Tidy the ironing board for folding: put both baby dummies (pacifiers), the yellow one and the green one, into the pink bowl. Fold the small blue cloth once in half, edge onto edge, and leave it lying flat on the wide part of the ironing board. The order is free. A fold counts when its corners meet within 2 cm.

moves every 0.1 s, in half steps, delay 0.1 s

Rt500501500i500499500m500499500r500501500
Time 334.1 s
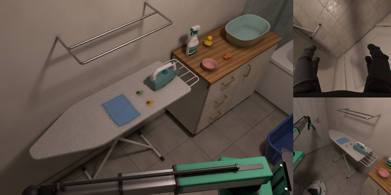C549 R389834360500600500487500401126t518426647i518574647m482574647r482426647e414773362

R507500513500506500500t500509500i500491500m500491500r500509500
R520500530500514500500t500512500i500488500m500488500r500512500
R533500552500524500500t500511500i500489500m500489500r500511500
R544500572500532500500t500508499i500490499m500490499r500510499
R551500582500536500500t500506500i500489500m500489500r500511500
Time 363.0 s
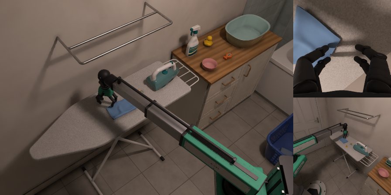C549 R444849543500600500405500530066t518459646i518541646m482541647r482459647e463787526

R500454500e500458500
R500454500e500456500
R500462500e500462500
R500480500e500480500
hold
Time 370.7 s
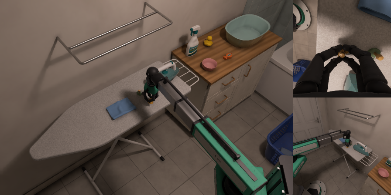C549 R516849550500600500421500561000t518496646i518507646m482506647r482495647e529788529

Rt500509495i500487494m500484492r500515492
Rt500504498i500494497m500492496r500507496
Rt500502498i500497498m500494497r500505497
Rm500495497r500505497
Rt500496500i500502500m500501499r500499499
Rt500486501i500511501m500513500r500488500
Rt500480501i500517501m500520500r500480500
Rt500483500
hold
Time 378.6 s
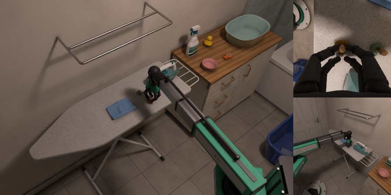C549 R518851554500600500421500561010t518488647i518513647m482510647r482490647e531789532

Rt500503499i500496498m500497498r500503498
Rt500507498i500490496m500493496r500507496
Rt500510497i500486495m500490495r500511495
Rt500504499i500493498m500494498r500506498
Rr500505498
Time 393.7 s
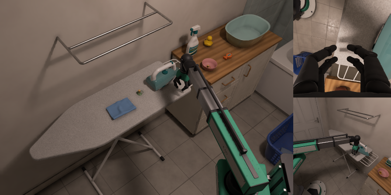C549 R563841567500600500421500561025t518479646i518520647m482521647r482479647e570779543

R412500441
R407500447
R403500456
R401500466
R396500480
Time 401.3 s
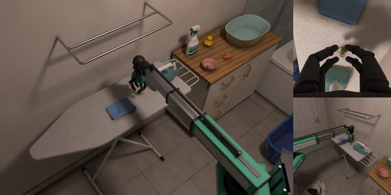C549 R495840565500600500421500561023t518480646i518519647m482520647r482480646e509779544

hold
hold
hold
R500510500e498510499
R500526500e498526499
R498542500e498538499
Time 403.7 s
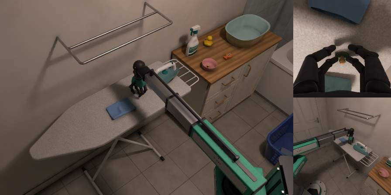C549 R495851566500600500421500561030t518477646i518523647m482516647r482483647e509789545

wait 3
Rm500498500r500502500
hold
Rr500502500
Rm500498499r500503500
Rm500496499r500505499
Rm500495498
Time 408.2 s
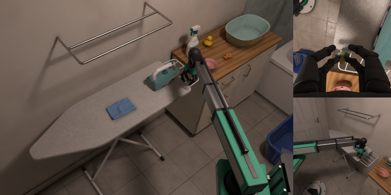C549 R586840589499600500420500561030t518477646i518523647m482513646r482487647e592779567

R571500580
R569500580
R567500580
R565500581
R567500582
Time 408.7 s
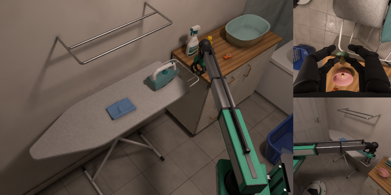C549 R607840614499600500421500561030t518477646i518523647m482513646r482487647e608779589

R565500583
R565500583
R563500583
R563500581
R552500570
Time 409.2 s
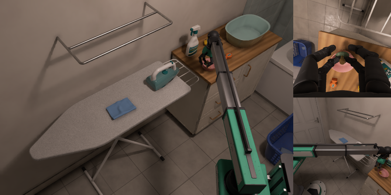C549 R623840634499600500421500561030t518477646i518523647m482513646r482487647e624779612

R542500554
R527498535
R516500523
R509500510
R503500505
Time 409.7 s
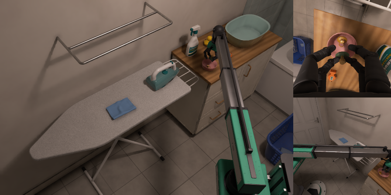C549 R631840646500600500420500561030t518477646i518523647m482513646r482487647e630779621

hold
R500500500
hold
hold
R497500497
R494500493
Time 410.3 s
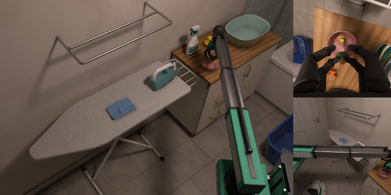C549 R631840646500600500421500561030t518477646i518523647m482513646r482487647e630779621

hold
hold
R500500500
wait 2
R500510500e498510500
R500526500e498526500
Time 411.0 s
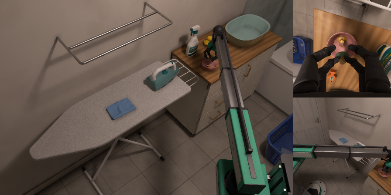C549 R631841645500600500421500561030t518477646i518523647m482513646r482487647e629780620

R500542500e498538500
R500552500e500544500
R500556500e500544500
R500554500e500544500
R500548500e500544500
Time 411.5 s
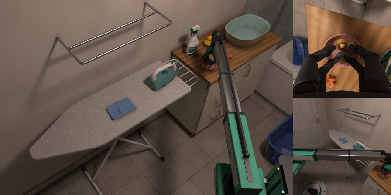C549 R631853645500600500421500561030t518477646i518523647m482513646r482487647e629792620

R500532500e500532500
hold
R500500500m500500501r500500501
Rr500499500
Rr500501500
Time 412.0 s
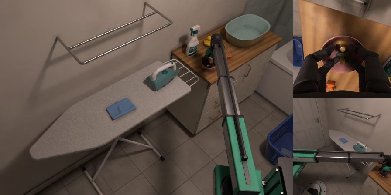C549 R631857645500600500421500561030t518477646i518523647m482514648r482486647e629796620

Rm500498499r500502499
Rm500499499r500501499
Rm500500499r500500501
Rt500499500i500501500m500502500r500498500
Rt500501500i500499500
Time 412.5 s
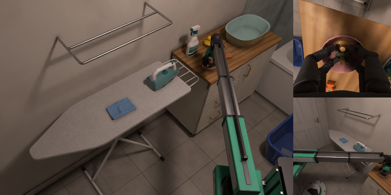C549 R631857645500600500421500561031t518477646i518523647m482515647r482485648e629796620

Rt500503500i500498500
hold
hold
R500498500
R500488500e500488500
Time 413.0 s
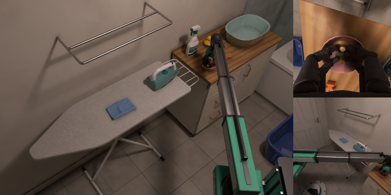C549 R631857645500600500421500561026t518480646i518521647m482516647r482484647e629795620

R500472500e500472500
R500456500e500460500
R500446500e500456500
R500442500e500456500
R500442500e500456500
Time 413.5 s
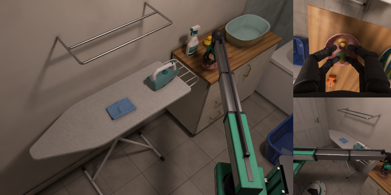C549 R631847645500600500421500561026t518480646i518521647m482516647r482484647e629785620

R500444500e500456500
R500448500e500456500
R500460500e500460500
R500478500e500478500
hold
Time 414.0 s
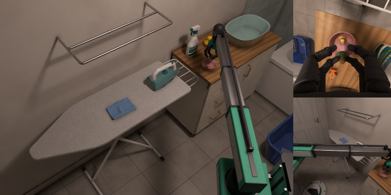C549 R631836645500600500421500561026t518480646i518521647m482516647r482484647e629775620

hold
hold
hold
R498500484t500494500i500505500m500506500r500494500
R497500464t500486500i500514500m500520500r500480500
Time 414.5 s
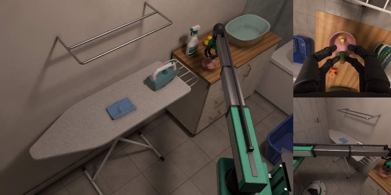C549 R630836644500600500421500561028t518479646i518522647m482517647r482483647e629775619

R497498445t500478500i500521500m500527500r500473500
R497500435t500475500i500526500m500530499r500470499
R497500429t500474500i500527500m500529499r500471499
R497500427t500474500i500528499m500528499r500472499
R495500429t500477500i500525499m500525499r500475499
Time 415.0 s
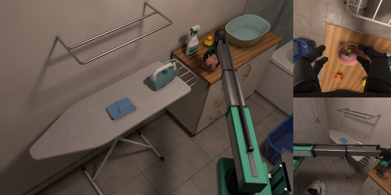C549 R630836626500600500421500561100t518441647i518558647m482558647r482442647e628775601

R495500429
R495500429t500492500
R496498431m500502500r500498500
R496500441t500499499
R497500453
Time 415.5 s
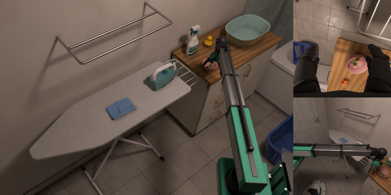C549 R629836608500600500421500561126t518425647i518574646m482574646r482426646e627775583

R499500469
R500500482
R500500492
hold
R500500500
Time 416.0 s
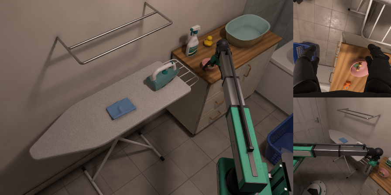C549 R628836603500600500421500561126t518426646i518574646m482574646r482426646e627775578

hold
hold
hold
hold
hold
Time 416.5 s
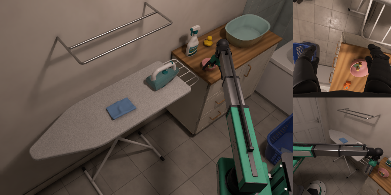C549 R628836603500600500421500561126t518426646i518574646m482574646r482426646e627775578

hold
hold
hold
hold
hold
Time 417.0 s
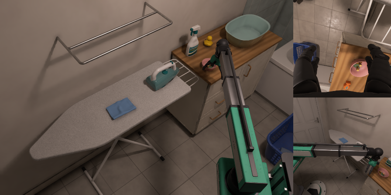C549 R628836603500600500421500561126t518426646i518574646m482574646r482426646e627775578

done
